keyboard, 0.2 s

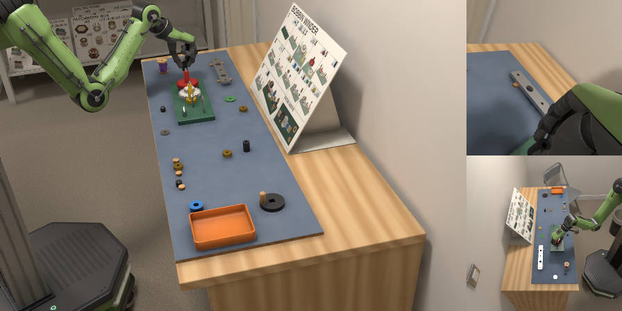R -205 684 1586, 2 100 2, 82 -2 57, 10, tips 15 36 125, 23 61 125, 6 60 126, -10 43 56. Base. Camera 780, -4 55 83, 100 6 0

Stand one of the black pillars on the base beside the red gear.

> f5 x10
